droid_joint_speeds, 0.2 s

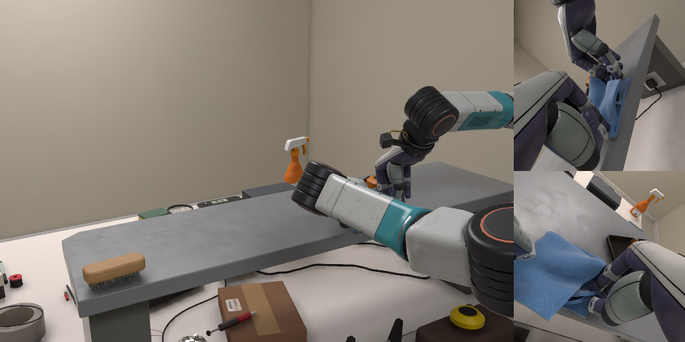R joints 90 60 -83 110 61 -103 101, 513 -314 27, -5 8 -99, 56 -82 -10, 1, tips 16 40 123, 21 58 122, 4 54 124, -13 50 119, -28 52 106. L joints 81 -4 -77 40 133 -59 -78, 578 -231 14, -1 -46 -89, 20 87 -46, 0, tips 21 -45 80, 19 -43 116, 6 -36 87, -8 -32 78, -19 -32 71. Torso joints 475. Camera 486 720 409, 27 -91 -30, -96 -28 -1

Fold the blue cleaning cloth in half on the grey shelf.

[0.00, 0.00, 0.00, 0.00, 0.00, 0.00, 0.00, 1.00, 0.000, 0.000, 0.000, 0.000, 0.000, 0.000, 0.000, 0.000, 0.000, 0.000, 0.000, 0.000, 0.000, 0.000, 0.000, 0.00, 0.00, 0.00, 0.01, 0.00, 0.00, 0.00, 1.00, 0.000, 0.000, 0.000, 0.003, 0.007, -0.004, 0.000, 0.000, 0.000, 0.000, 0.000, 0.000, 0.000, 0.000, 0.000, 0.000]
